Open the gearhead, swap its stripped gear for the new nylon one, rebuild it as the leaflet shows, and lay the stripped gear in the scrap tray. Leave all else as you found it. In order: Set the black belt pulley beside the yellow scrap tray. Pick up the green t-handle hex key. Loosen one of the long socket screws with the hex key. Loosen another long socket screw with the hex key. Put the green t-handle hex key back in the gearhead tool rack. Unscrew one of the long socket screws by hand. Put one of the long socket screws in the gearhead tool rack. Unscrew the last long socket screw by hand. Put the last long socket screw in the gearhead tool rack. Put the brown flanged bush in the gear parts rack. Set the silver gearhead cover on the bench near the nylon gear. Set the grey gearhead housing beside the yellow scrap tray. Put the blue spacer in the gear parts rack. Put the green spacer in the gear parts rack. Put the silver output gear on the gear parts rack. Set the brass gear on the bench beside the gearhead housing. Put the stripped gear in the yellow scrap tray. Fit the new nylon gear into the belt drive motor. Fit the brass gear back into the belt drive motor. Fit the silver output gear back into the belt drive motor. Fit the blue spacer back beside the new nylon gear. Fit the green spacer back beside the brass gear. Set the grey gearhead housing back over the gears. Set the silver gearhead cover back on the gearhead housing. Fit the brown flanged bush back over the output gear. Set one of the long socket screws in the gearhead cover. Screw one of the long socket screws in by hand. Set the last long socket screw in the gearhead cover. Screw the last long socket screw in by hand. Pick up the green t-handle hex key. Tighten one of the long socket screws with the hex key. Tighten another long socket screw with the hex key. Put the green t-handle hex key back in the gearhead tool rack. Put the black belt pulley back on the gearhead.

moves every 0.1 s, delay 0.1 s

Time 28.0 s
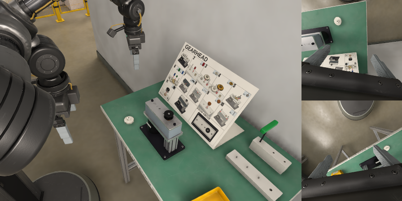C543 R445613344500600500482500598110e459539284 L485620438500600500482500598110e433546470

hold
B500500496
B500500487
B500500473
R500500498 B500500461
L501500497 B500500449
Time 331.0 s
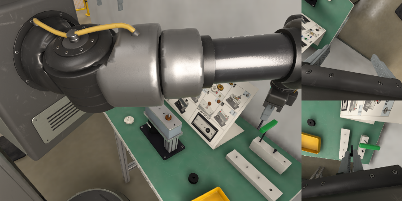C543 R597627360499600500561500579009e573535309 L458579481500600500417500556110e399505467

R549502477499518499500
R545506480500517499500
R540513483500515499500
R533524487500512499500
R525534491500509499500
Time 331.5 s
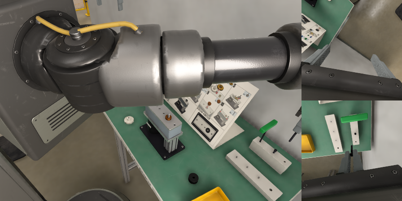C543 R619631350500600500581500558009e574539313 L458579481500600500417500556110e399505467

R514539494
R506538497500502500500
R501536500
R499533500500500499500
R499527500
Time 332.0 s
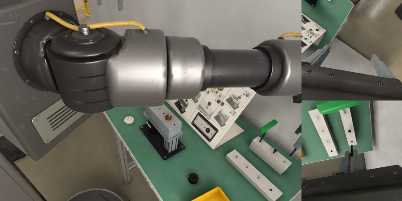C543 R624649347499600500585501553009e573552323 L458579481500600500417500556110e399505467

R500519501
R500511501
hold
hold
hold
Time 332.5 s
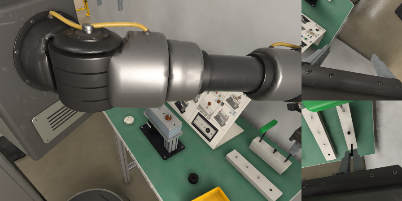C543 R624656347500600500585500553009e572559325 L458579481500600500417500556110e399505467

R500500500
R500502500
R500505501
R500506501
R500506500
R500505500
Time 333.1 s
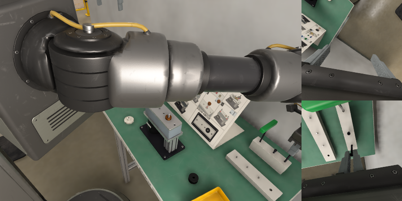C543 R624658348500600500585500553009e571560326 L458579481500600500417500556110e399505466

R500505500
R500506500
R500507500
R500506501
R500505501
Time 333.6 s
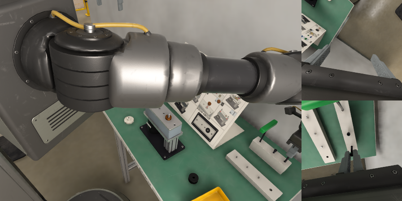C543 R624661348500600500585500553009e570563328 L458579481500600500417500556110e399505466

R500505500
R500506499
R500506499
R499506500
R499506500
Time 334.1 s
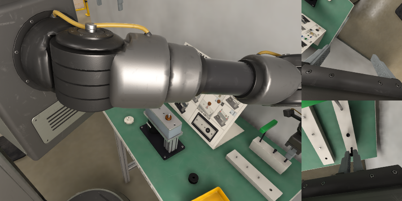C543 R625664348500600500585500553009e570566330 L458579481500600500417500556110e399505466

R500506500
R500506500
R500506500
R500506500
R500506500
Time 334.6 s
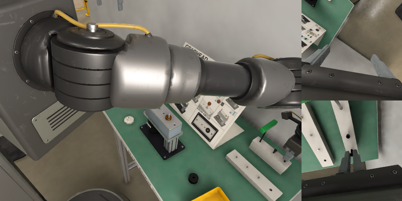C543 R624667348500600500585500553009e568569331 L458579481500600500417500556110e399505466

R500506501
R500506501
R499506500
R500505500
R500500500
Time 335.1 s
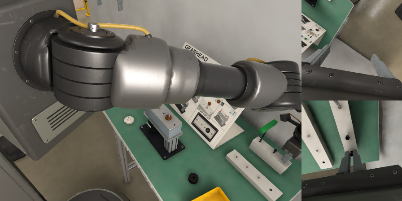C543 R625670348500600500585500553009e567572333 L458579481500600500417500556110e399505466

hold
hold
hold
hold
hold
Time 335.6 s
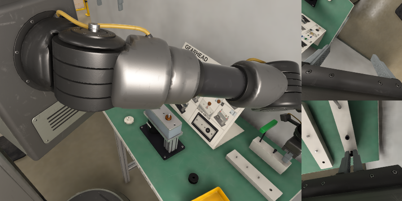C543 R625670348500600500585500553009e567572334 L458579481500600500417500556110e399505467

R499500500500500500509
hold
hold
hold
hold
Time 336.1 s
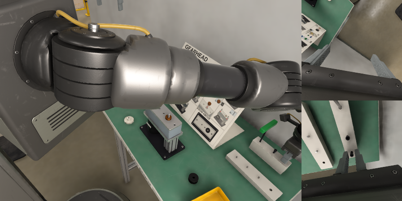C543 R624670348500600500585500553018e567572333 L458579481500600500417500556110e399505466

hold
hold
R500493499
R501485499
R501471499
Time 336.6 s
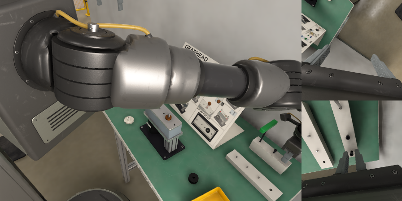C543 R625668348500600500585500553018e568571333 L458579481500600500417500556110e399505466

R499460499500500501518
R496449497
R492446497
R487449499
R481456502
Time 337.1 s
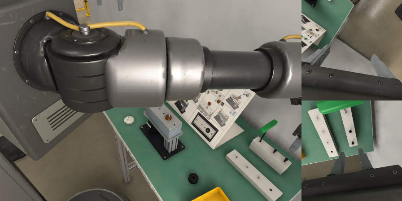C543 R623646347500600500585500553036e573553321 L458579481500600500417500556110e399505467

R472467506
R464477509
R457488512
R453494515
R449497516
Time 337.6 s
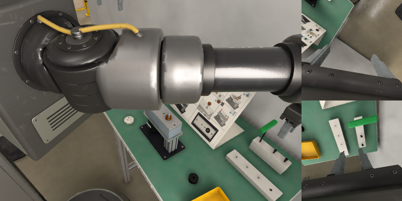C543 R607634351500600500585500553036e573542306 L458579481500600500417500556110e399505466

R446498516
R443499515
R443499515
R444499516e501498509
R445500516e501496516
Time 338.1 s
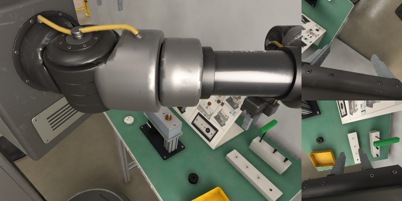C543 R580633359500600500585500553036e573542303 L458579481500600500417500556110e399505466

R443500517
R441500517
R443499517
R443500515e498499537
R444498515e495491544
